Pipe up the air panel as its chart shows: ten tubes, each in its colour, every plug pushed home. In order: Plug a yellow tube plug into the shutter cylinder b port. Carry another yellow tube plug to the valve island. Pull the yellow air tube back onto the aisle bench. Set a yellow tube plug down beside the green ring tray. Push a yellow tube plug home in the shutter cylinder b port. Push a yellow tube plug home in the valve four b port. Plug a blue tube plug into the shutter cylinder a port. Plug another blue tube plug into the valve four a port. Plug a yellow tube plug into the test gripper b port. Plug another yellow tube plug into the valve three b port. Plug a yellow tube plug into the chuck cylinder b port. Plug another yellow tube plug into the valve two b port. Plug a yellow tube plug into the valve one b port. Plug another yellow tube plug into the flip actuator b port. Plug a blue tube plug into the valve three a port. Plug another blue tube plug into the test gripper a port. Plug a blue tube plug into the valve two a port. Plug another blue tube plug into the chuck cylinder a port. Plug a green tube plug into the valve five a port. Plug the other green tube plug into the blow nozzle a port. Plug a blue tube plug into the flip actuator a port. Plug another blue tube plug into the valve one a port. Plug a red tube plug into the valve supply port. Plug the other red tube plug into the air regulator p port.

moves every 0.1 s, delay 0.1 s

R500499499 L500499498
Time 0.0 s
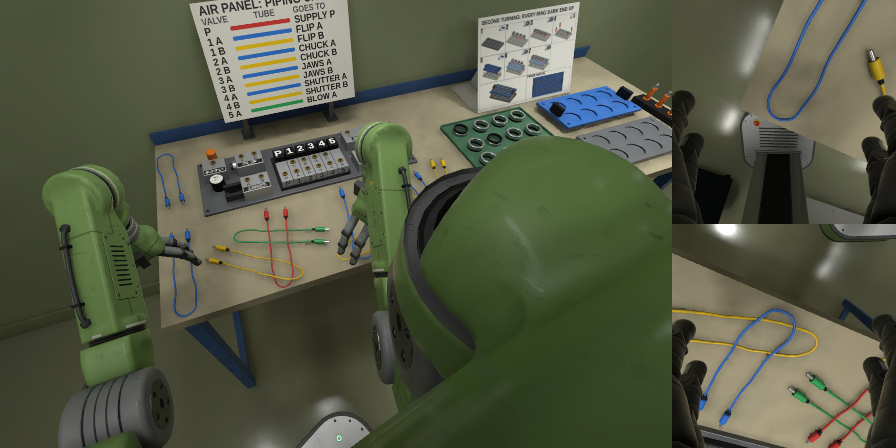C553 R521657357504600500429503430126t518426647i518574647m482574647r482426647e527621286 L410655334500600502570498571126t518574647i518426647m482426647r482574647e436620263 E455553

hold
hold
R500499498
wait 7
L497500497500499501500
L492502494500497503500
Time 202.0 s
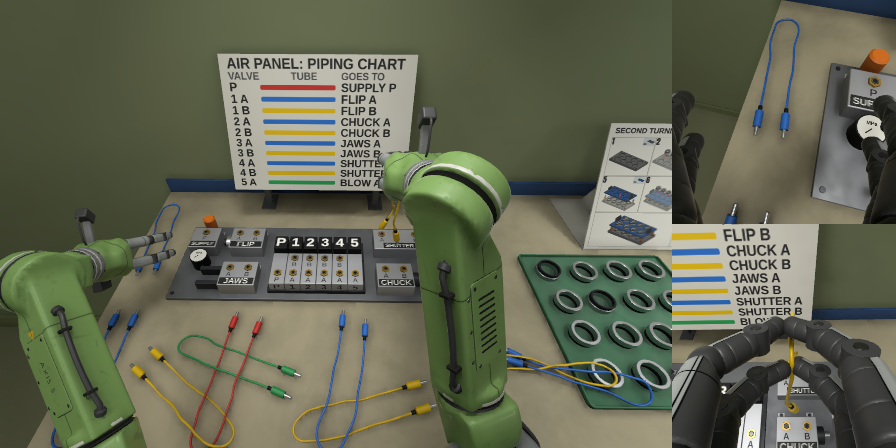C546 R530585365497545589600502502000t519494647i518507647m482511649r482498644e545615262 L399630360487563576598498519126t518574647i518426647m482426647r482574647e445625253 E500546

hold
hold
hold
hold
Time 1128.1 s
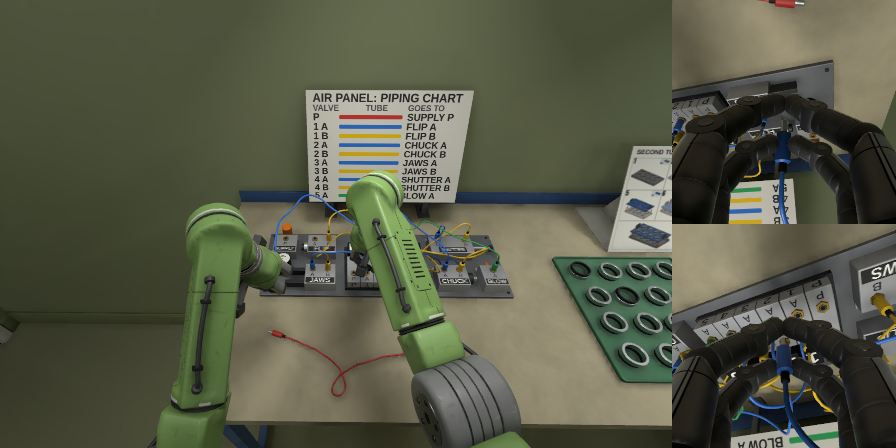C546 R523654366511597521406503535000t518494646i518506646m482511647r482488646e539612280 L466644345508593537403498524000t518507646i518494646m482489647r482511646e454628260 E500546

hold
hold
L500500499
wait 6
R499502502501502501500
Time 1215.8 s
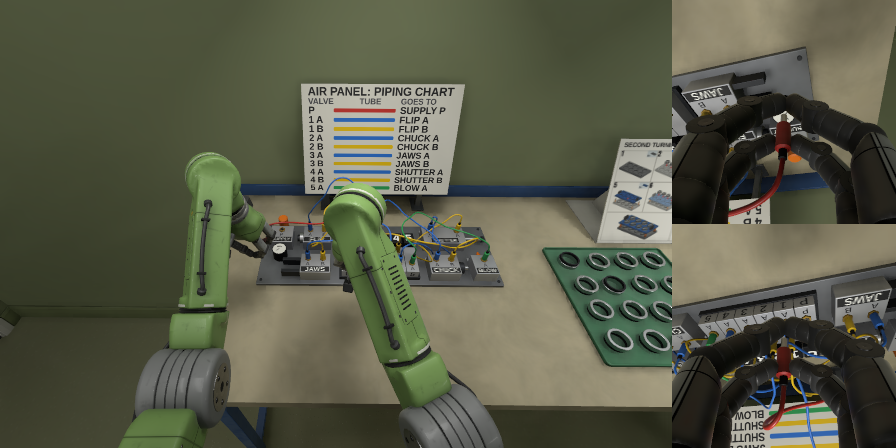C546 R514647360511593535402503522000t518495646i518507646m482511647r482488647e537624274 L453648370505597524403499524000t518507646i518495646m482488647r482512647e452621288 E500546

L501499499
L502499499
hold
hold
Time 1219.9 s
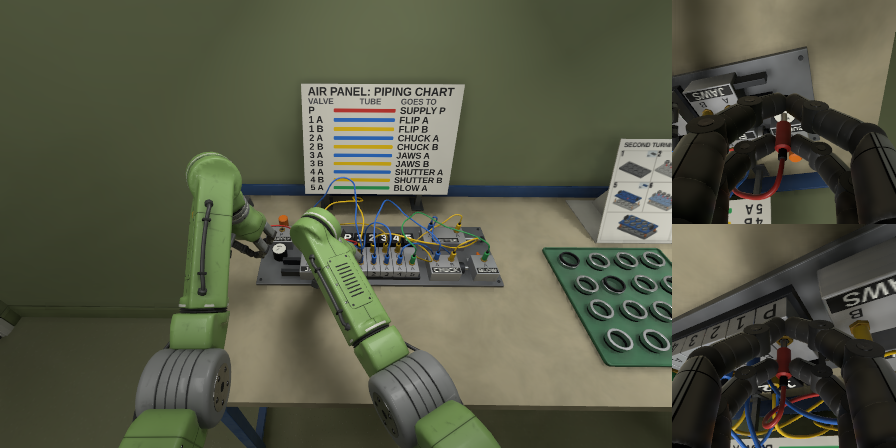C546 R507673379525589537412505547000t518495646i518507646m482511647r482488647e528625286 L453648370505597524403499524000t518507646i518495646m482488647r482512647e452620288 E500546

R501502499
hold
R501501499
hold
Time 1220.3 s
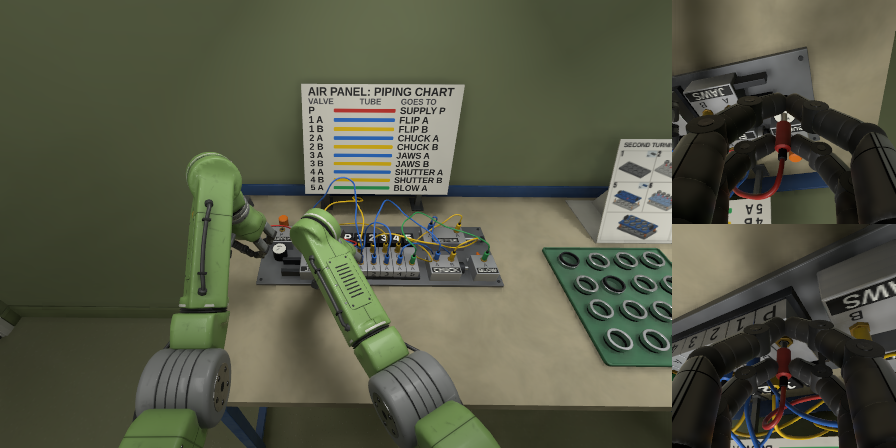C546 R507673380525589538412505547000t518495646i518507646m482511647r482488647e528626286 L453648370505597524403499524000t518507646i518495646m482488647r482512647e452620288 E500546

hold
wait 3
R501502499
R501503499
hold
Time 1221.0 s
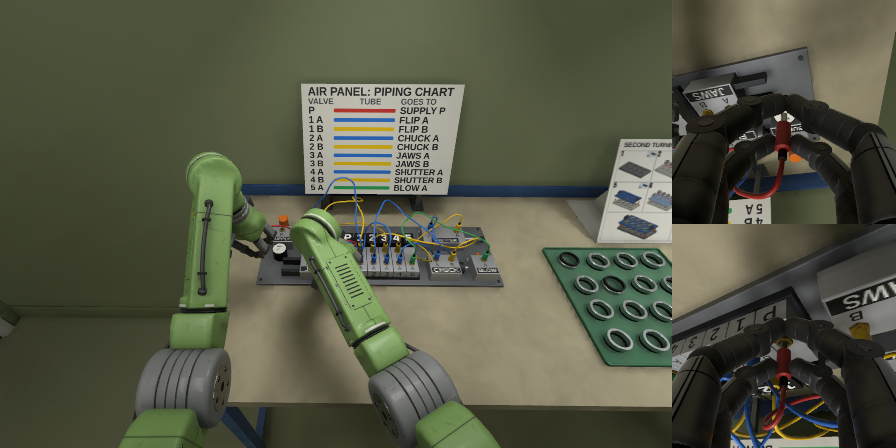C546 R507673379525589538412505547000t518495646i518507646m482511646r482488647e528626286 L453648370505597524403499524000t518507646i518495646m482488647r482512647e452620288 E500546

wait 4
R501500499
R501499499r500508497
Rt500500499i500497499m500496498r500505498
Rt500494500i500504500m500501499r500500499
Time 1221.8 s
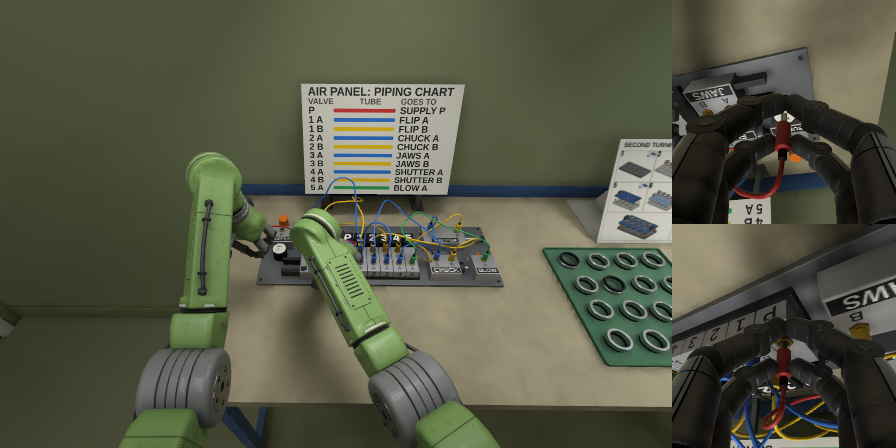C546 R507673379525589537412505547000t518495646i518507646m482511646r482488647e528626286 L453648370505597524403499524000t518507646i518495646m482488647r482512647e452620288 E500546

Rt500490500i500508500m500505500r500497500
Rt500491501i500508501r500496500
Rm500504500
Rt500498500m500502500
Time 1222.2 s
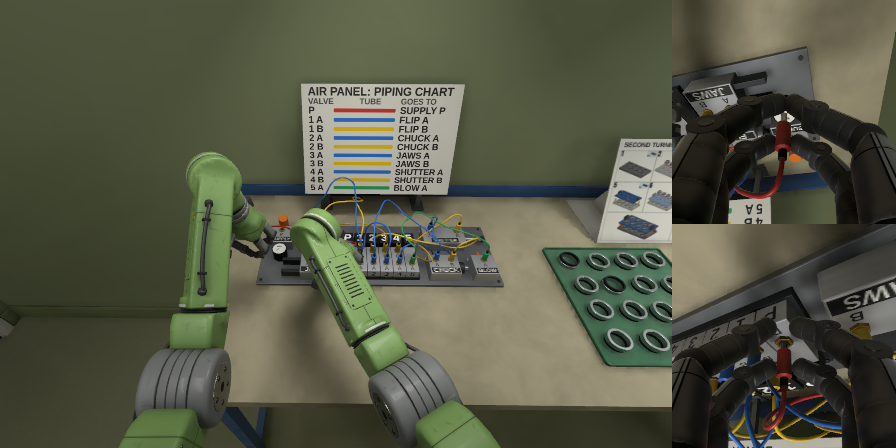C546 R507673379525589537412505547011t518486646i518513646m482515646r482485647e528626286 L453648370505597524403499524000t518507646i518495646m482488647r482512647e452620288 E500546

hold
Ri500501500
Rr500501500
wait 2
R501496499496500503500
R502492500492500505500
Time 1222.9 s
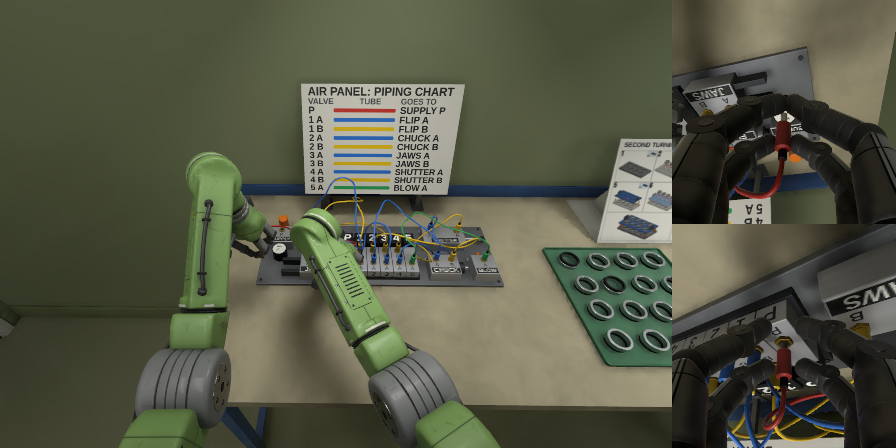C546 R507673379525590537412505547016t518484646i518516647m482516646r482484647e528625286 L453648370505597524403499524000t518507646i518495646m482488647r482512647e452620287 E500546

R503490501491500506500
R502490501491500506500
R502491500490500506500
R502491500490499506500
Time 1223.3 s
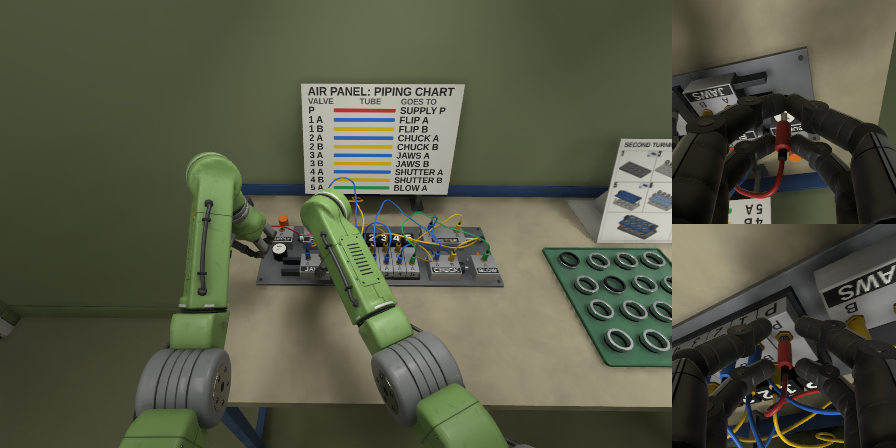C546 R507670379517595525412504547016t518484646i518516647m482516646r482484647e529621291 L453648370505597524403499524000t518507646i518495646m482488647r482512647e452620287 E500546

hold
R501497499
R501499498
hold
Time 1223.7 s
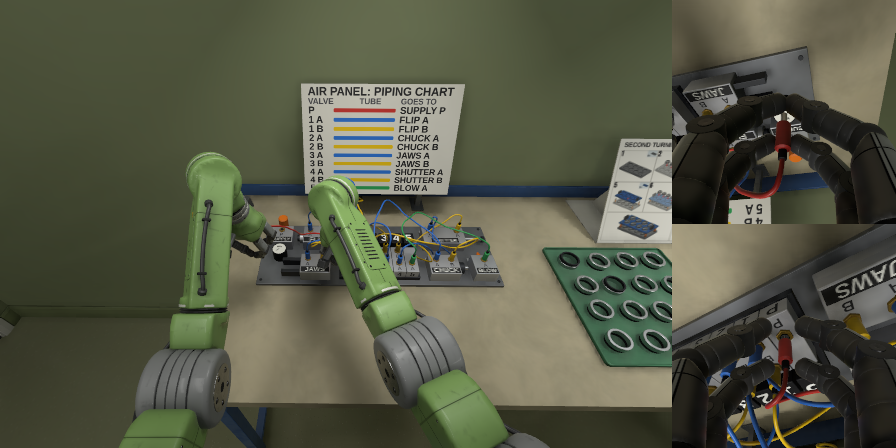C546 R507668379513598518411503546016t518484646i518516647m482516646r482484647e530616295 L453648370505597524403499524000t518507646i518495646m482488647r482512647e452620287 E500546

hold
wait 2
R500500500
R500501500
hold
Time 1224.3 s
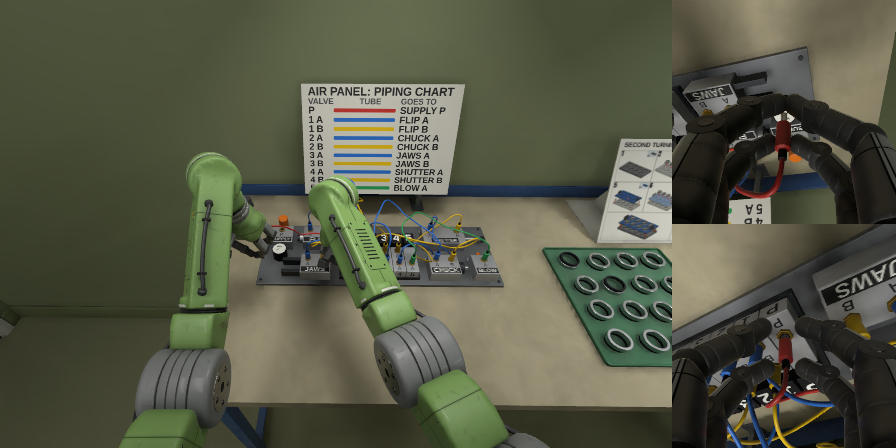C546 R507668379513598518411503546016t518484646i518516647m482516646r482484647e530616295 L453648370505597524403499524000t518507646i518495646m482488647r482511647e452620287 E500546

hold
R501499499
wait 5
Rt500503500i500496500m500497500r500503500
Rt500505500i500494500m500496500r500505500
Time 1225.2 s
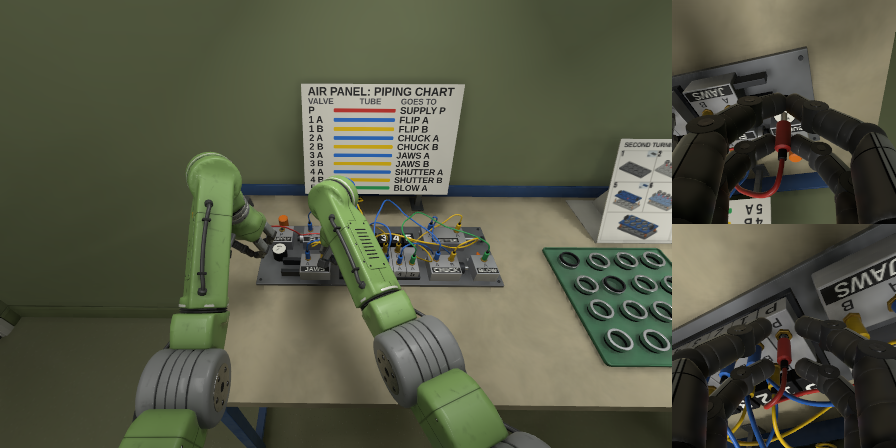C546 R507669380513598518411503546016t518484646i518516647m482516646r482484647e529616295 L453648370505597524403499524000t518507646i518495646m482488647r482511647e452620287 E500546

Rm500496500r500505500
Rt500505500i500494500m500496500r500505500
Rt500505500i500494500m500496500r500505500
Rt500505500i500494500m500496500r500505500
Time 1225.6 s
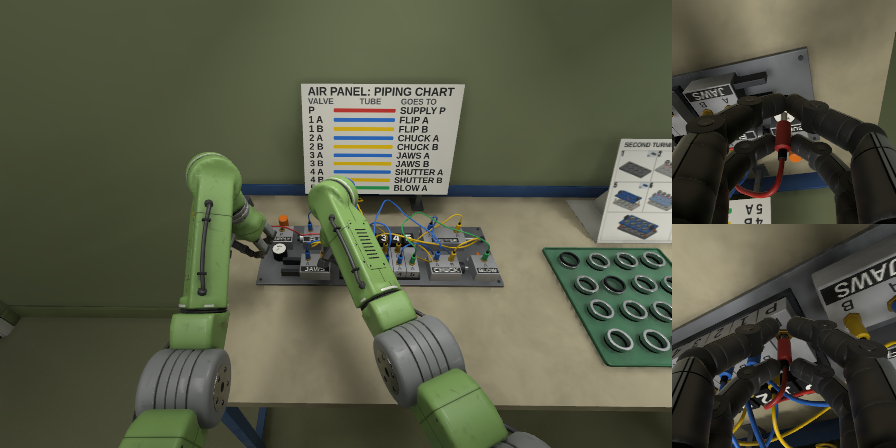C546 R507669380513598518411503546003t518490647i518509647m482512646r482490647e529616295 L453648370505597524403499524000t518507646i518495646m482488647r482511647e452620287 E500546

Rt500505500i500494499m500500501r500501499
R501502499t500505500i500493499m500501500r500500499
R501504499t500506499m500500499
R501505498t500503499i500496498m500496499r500502499
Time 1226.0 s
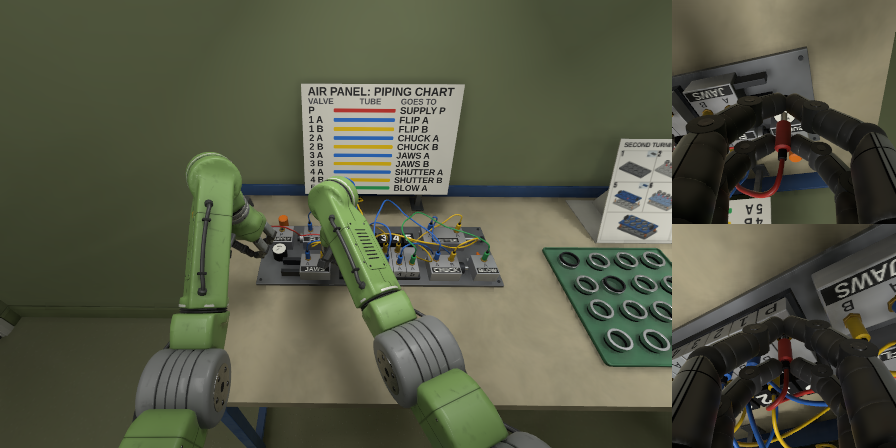C546 R507669380513598518411503546000t518494648i518506648m482512647r482491646e529616295 L453648370505597524403499524000t518507646i518495646m482488647r482511647e452620287 E500546

R501506498t500508496i500488494m500488496r500510497
R501507498r500510497
R501508498
R501509498
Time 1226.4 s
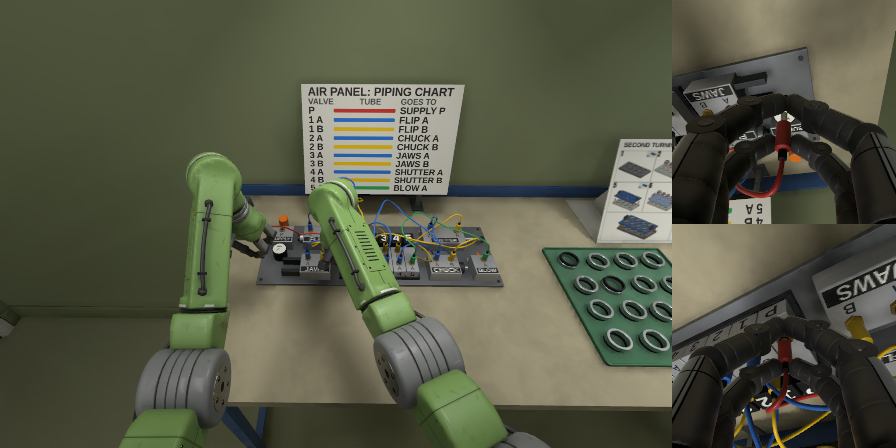C546 R507670380513597519411503546000t518495647i518506648m482510647r482492646e530617295 L453648370505597524403499524000t518507646i518495646m482488647r482511647e452621288 E500546

R501510498
R501512498
R501513497
R501512497
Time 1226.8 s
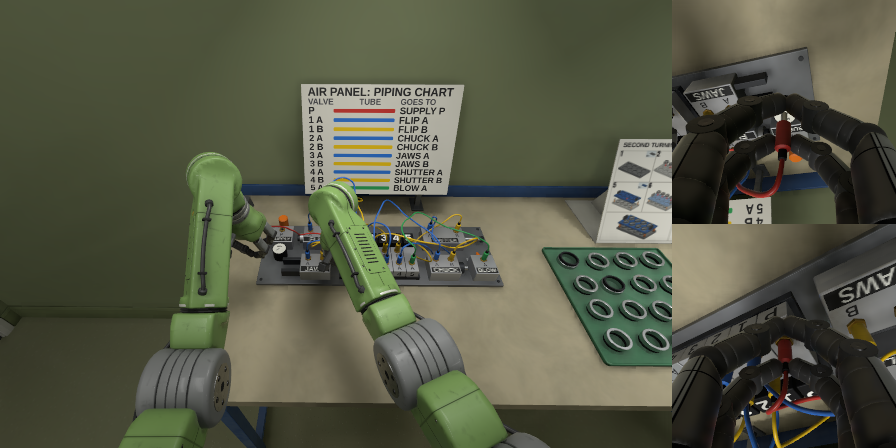C546 R507672380513597519411502546000t518495647i518506648m482510646r482492646e530618295 L453648371505597524403499524000t518507646i518495646m482488647r482511647e452621288 E500546

R500513497
hold
L500500500
hold
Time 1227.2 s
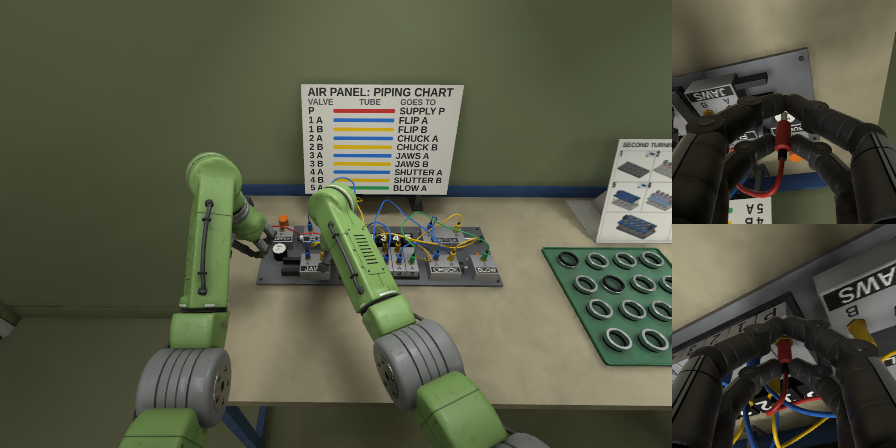C545 R507672381513597520411502546000t518495647i518506648m482510646r482491646e529618296 L453648371505597524403499524000t518507646i518495646m482488647r482511647e452621289 E500546

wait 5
R501510497
R500508497
R500506497
R500504497
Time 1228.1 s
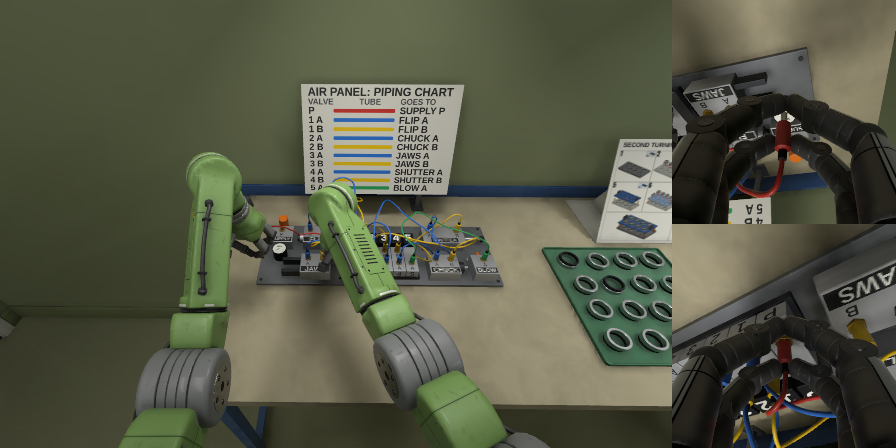C546 R507672381513597520411502546000t518495647i518506648m482510646r482491646e529618295 L453648371505597524403499524000t518507646i518495646m482488647r482511647e452621288 E500546

R500502498
R500500498
R500498498
R500496498
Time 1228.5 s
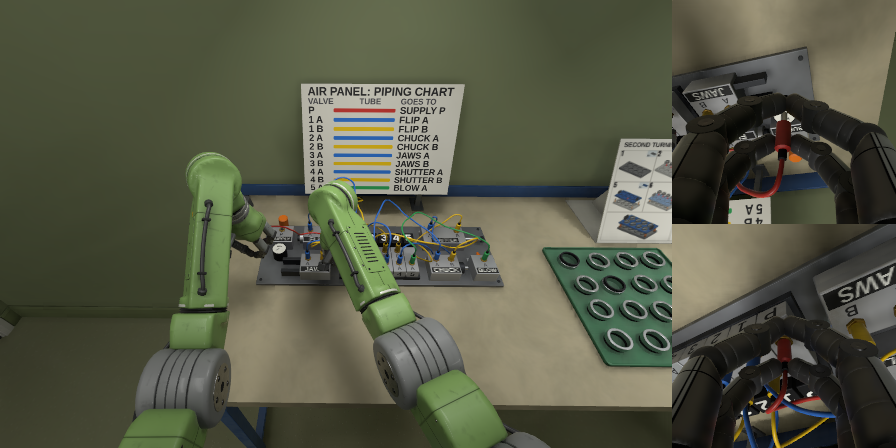C546 R507671380513597519411503546000t518495647i518506648m482510647r482491647e529617295 L453648370505597524403499524000t518507646i518495646m482488647r482511647e452620288 E500546

hold
R500497499t500508496i500487494m500489495r500511495
Rt500509496i500486493m500488495r500512495
Rt500510495i500484492m500487494r500514494
Rt500511495i500483492m500486494r500515493
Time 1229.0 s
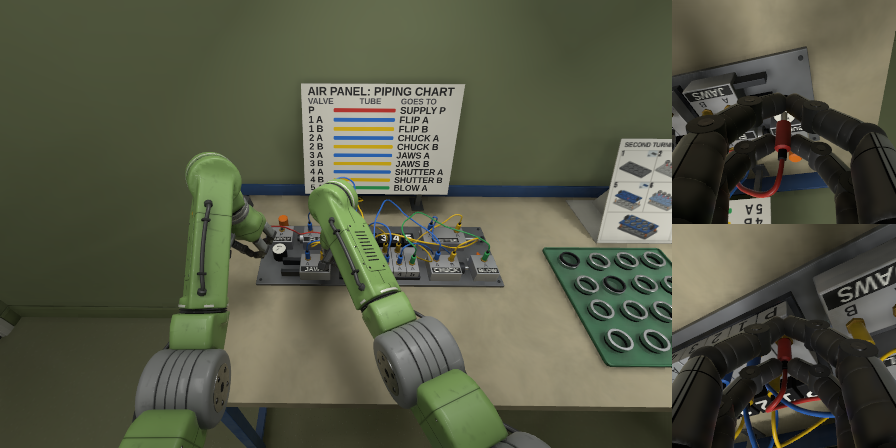C546 R507671379513598518411503546000t518495647i518506648m482509647r482491647e529617295 L453648370505597524403499524000t518507646i518495646m482488647r482511647e452620287 E500546

Rt500511494i500482491m500484493r500516492
Rt500512494i500481490m500483492r500517492
R500498499500500500500t500513493i500479489m500482491r500519491
Rt500514493i500478488m500481490r500520490
Rt500515492i500477487m500480489r500521489
R501498498i500476487m500478489r500522488
Rt500516492i500475486m500477488r500523488
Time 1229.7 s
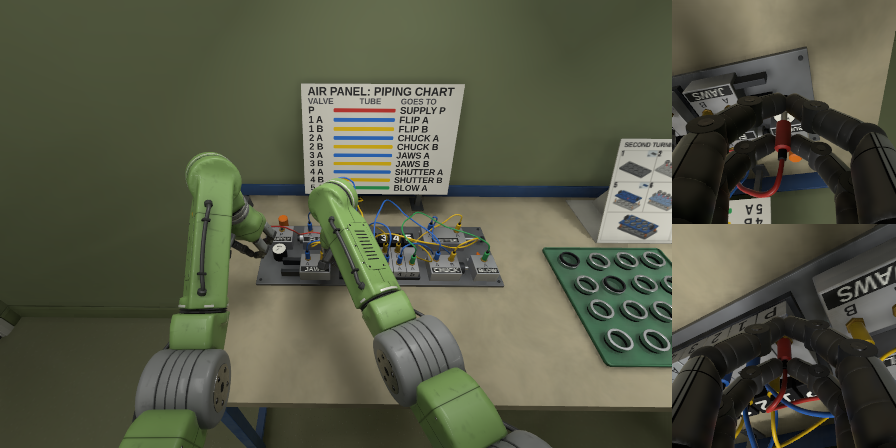C546 R507671380513598517411503546000t518495647i518506647m482509647r482492647e529617295 L453648370505597524403499524000t518507646i518495646m482488647r482511647e452620287 E500546

Rt500517491i500473485m500476487r500524487
Rt500518490i500472484m500475486r500525486
Rt500519490i500471483m500474486r500527485
Rt500520489i500470482m500473484r500528484
Rt500520488i500469481m500472483r500529483
Rt500521488i500468480m500471483r500530482
Rt500522487i500467478m500470481r500531481
Ri500466478m500469481r500532480
Rt500523486i500465477m500468480r500533479
Rt500524485i500464475m500467478r500534478
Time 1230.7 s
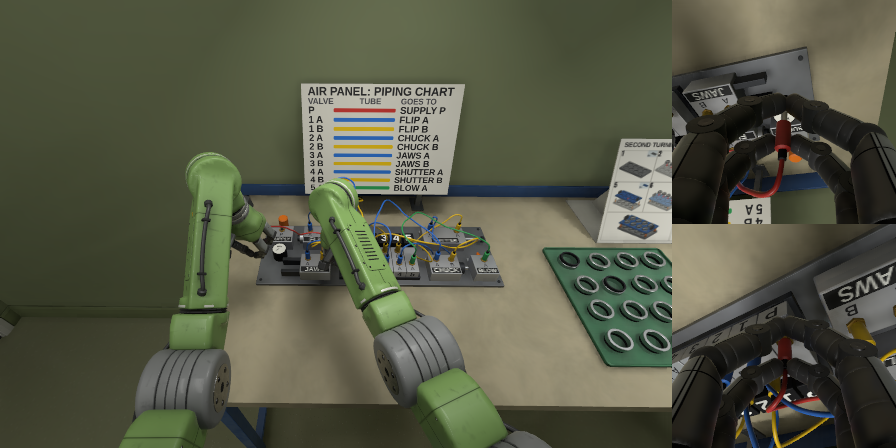C546 R507671379513598517411503546000t518496646i518505647m482509647r482492647e530617295 L453648370505597524403499524000t518507646i518495646m482488647r482511647e452621287 E500546

Rt500525484i500463474m500466477r500534476
Ri500462473m500465476r500535476
Rt500526483i500461472m500464475r500536475
hold
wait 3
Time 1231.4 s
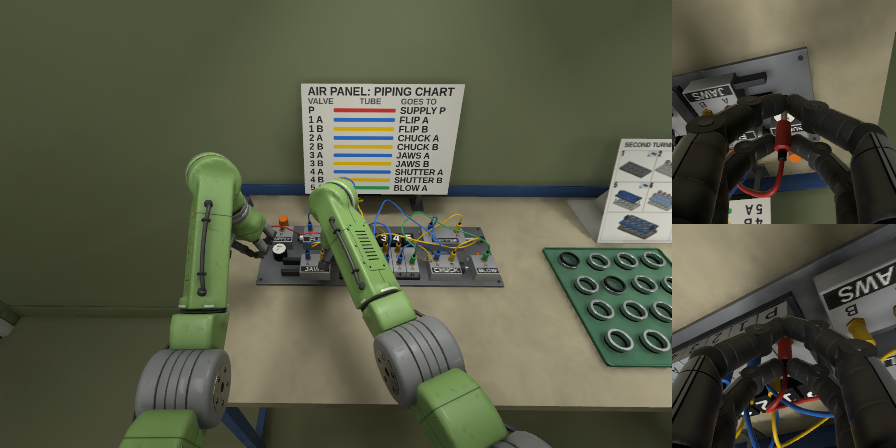C546 R507671379513598517411503546000t518496646i518505647m482509647r482492647e530617295 L453648370505597524403499524000t518507646i518495646m482488647r482511647e452621287 E500546

R500499499
Rt500525484i500462473m500464476
R500500498t500517489i500472481m500473483r500527483
Rt500500497i500494494m500492495r500507495
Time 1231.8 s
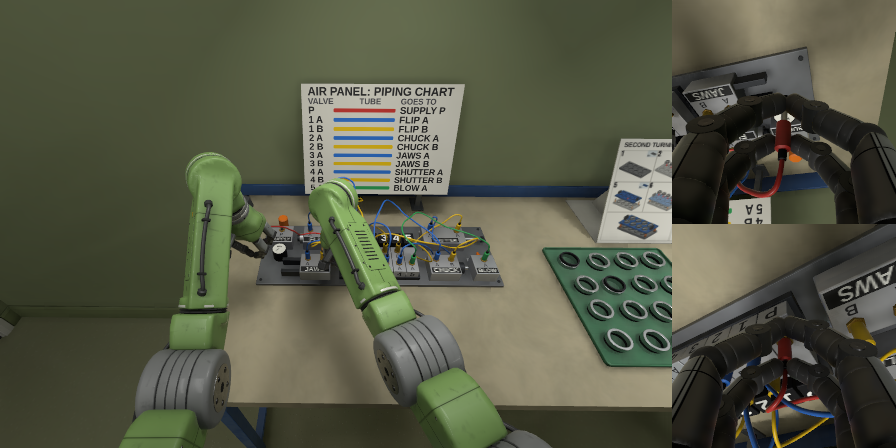C546 R507671380513598517411503546000t518496646i518505647m482509647r482492647e529617295 L453648370505597524403499524000t518507646i518495646m482488647r482511647e452621287 E500546

Rt500488500i500510499m500507500r500492500
Rt500488501i500512500m500509500r500490500
Rm500510501r500490501
Ri500506501m500506501r500494501
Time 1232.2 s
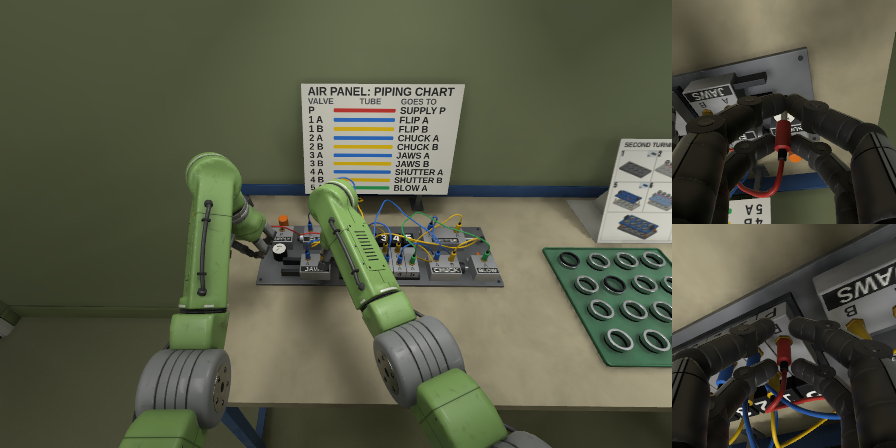C546 R507671380513598518411503546013t518485646i518514646m482515646r482485646e530617295 L453648370505597524403499524000t518507646i518495646m482488647r482511647e452621287 E500546

Rm500502500r500498500
Rr500501500
R501499499m500499500r500501500
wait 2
R499496496 L501499501501501500500
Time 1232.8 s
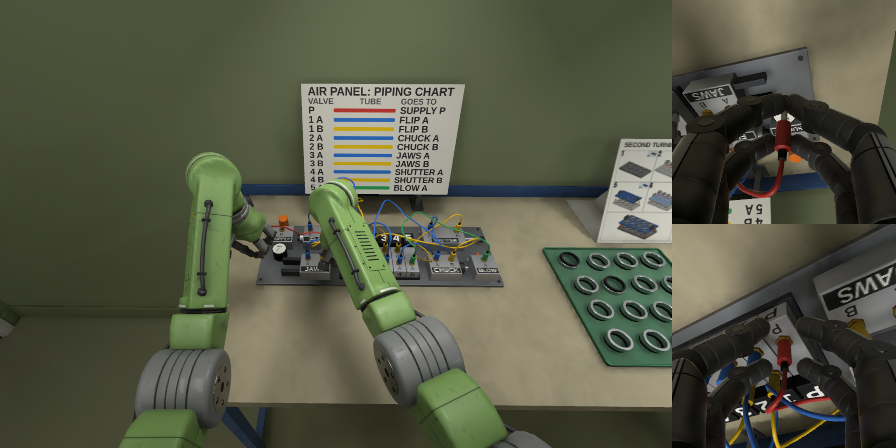C546 R507671380513598518411503546018t518483647i518517647m482518647r482482647e529617295 L453648370505597524403499524000t518507646i518495646m482488647r482511647e452621287 E500546

R497493493 L500499504502501500500
R495490489 L500499507502502499500
R495488485 L500499509503503499500
R494487483501499500500 L500500510503504498500
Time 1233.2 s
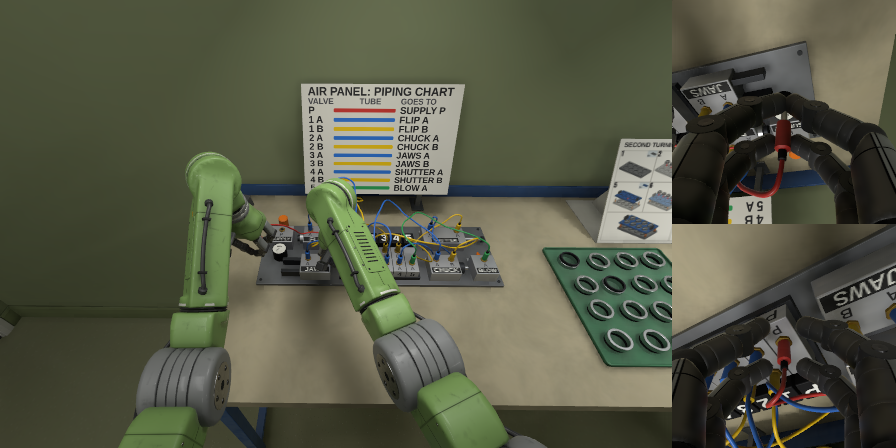C546 R505668377513598518411503546018t518483647i518517647m482517647r482482647e529617292 L453648373506596525404499527000t518507646i518495646m482488647r482511647e452621289 E500546

R495486482 L499500511504504498500
R495487481500499500500 L500501512504504498500
R495487481500499500500t500498500i500503500m500502500r500498500 L500500513504504499500e498503509
R497487481500498499500t500494500i500506500m500506500r500495500 L501501513503504498500
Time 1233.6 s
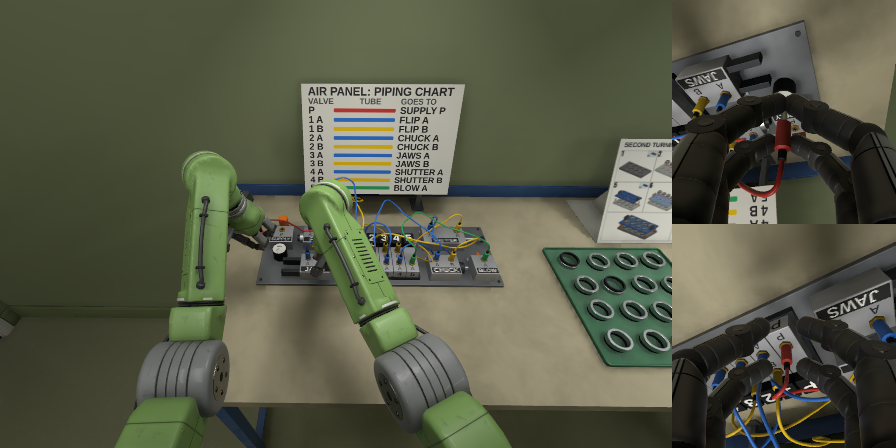C546 R503663371512597519411502545018t518483647i518517647m482517647r482482647e529618288 L453649378510595529405500532000t518507646i518495646m482488647r482511647e451621291 E500546

R499487480501497499500m500505500r500495500 L501501512503504498500
R503488480501496499500 L501501512504504498500
R507490480500496500500 L501502512504504499500
R511490482500496500500 L501502512504503499500
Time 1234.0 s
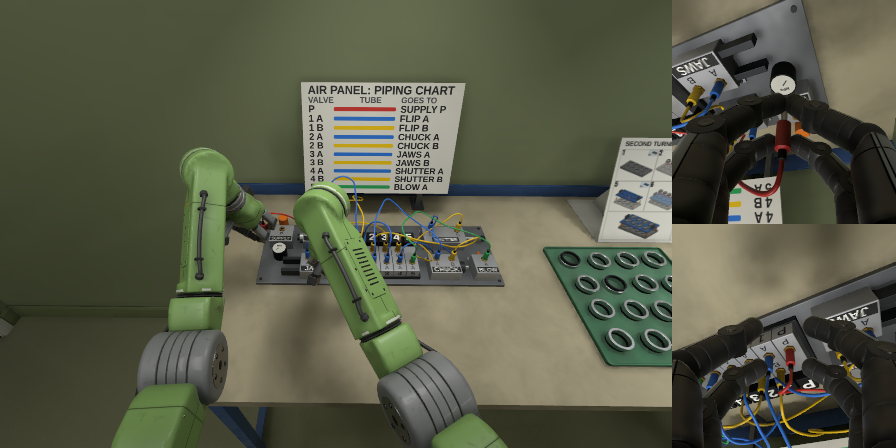C546 R503657363512597522409502541030t518477647i518522647m482522647r482478647e531618281 L453649384515594532407502537000t518507646i518495646m482488647r482511647e450621294 E500546

R515490484501495499500 L501502513503503499500
R517491485501495499500 L501502513503503498500
R518492486501495499500 L501502513503503498500
R519494488500495499500 L501503512503503499500
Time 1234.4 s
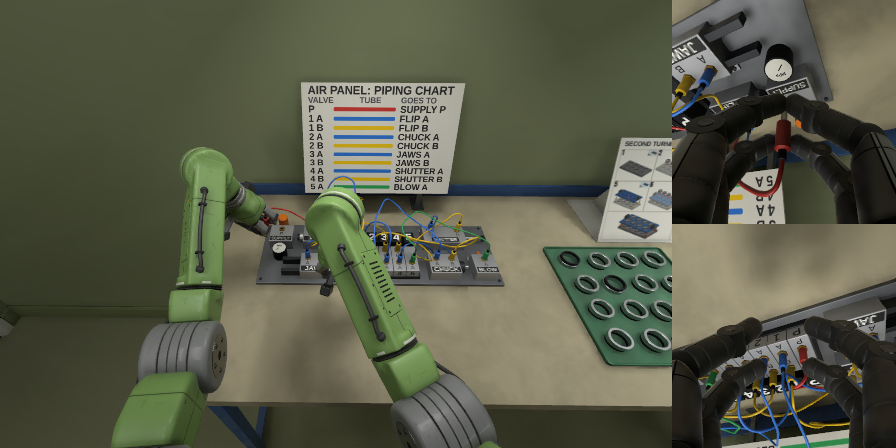C546 R508653356511596524406502535030t518477647i518523647m482523647r482477647e535620275 L453650390518592535409502542000t518507646i518495646m482488647r482511647e449620298 E500546

R520494489500495500500 L502503512503502499500
R521495490500495500500 L502503512502502499500
R521496490501495499500 L502503512
R522496491501496499500 L503504511501501500500
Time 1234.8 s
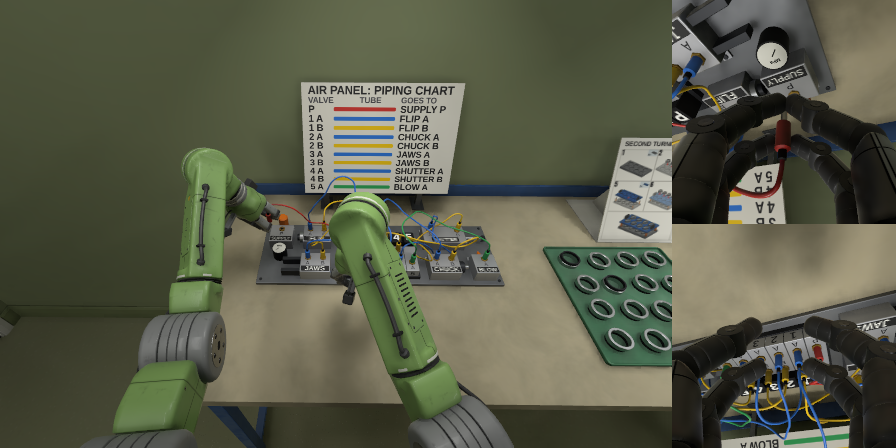C546 R517651351509596526404502526030t518477647i518523647m482523647r482477647e541622268 L454652397521590537411502546000t518507646i518495646m482488647r482511647e448618302 E500546

R522496492501496500500 L504506511
R522497493500495500500 L503506510
R522497494500495499500 L503506510501500500500
R522497495501495499500 L504508509
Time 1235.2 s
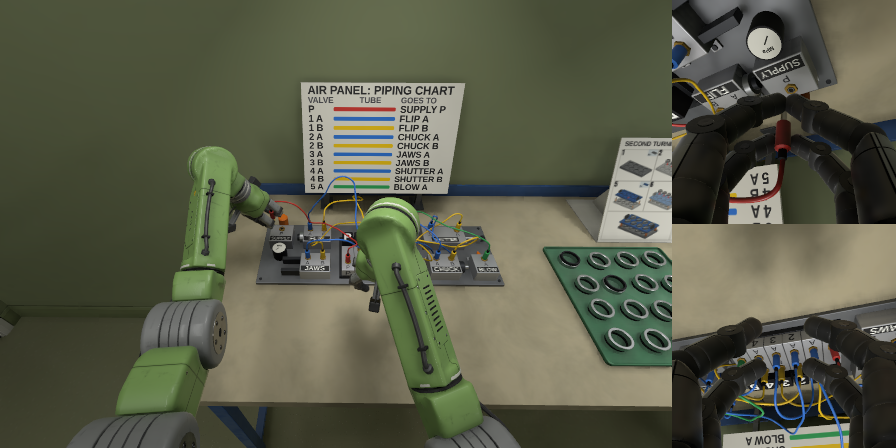C546 R525650349508596528402502521030t518477647i518523647m482523647r482477647e544624264 L455655401522590537411502546000t518507646i518495646m482488647r482511647e448617305 E500546

R522498495501496500500 L504509508
R523499495501496500500 L503509507
R523498495501496500500 L503510506
R523499496500495499500 L503511505
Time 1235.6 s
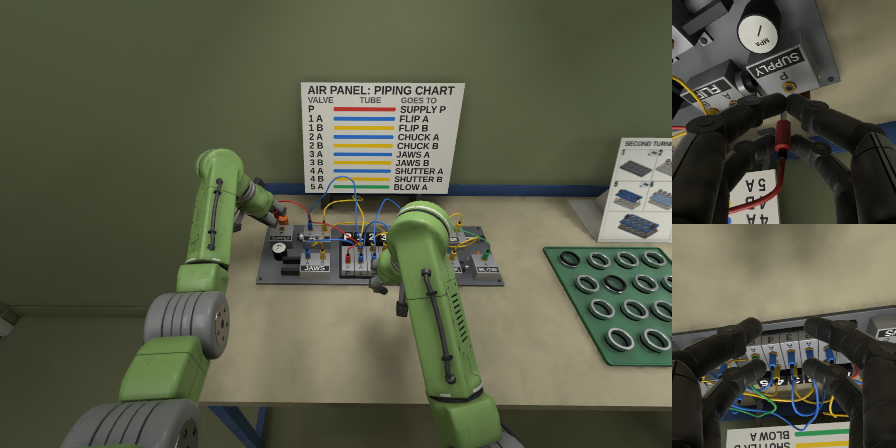C546 R534649347506595530401502514030t518477647i518523647m482523647r482477647e547625261 L456659406522590537411502546000t518507646i518495646m482488647r482511647e449615307 E500546

R522499496500495499500 L503511505
R522499497501496500500e505506500 L502512504501500500500e501498503
R523498498501496500500 L502511502
R521498498501496500500 L501510500
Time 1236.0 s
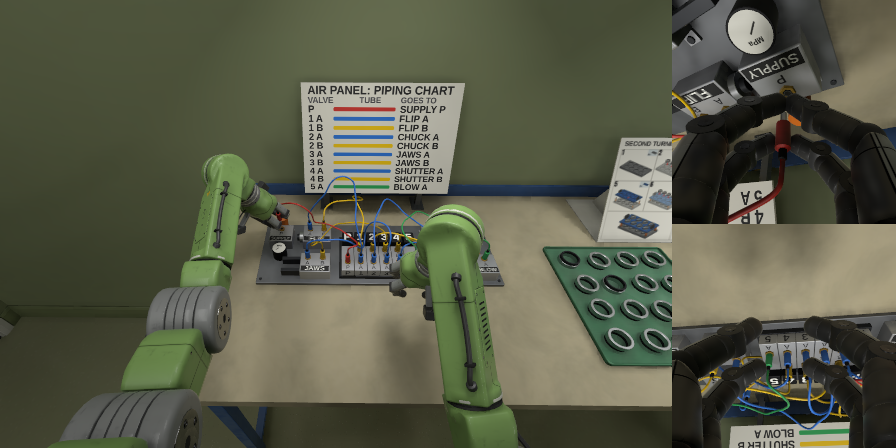C546 R543649346504595531400502507030t518477647i518523647m482523647r482477647e549627259 L457664408522590538411502546000t518507646i518495646m482488647r482511647e449615309 E500546

R519498498500497500500 L500508500
R515500498500498499500 L500507499
R511500498500498499500 L500504499
L500503498
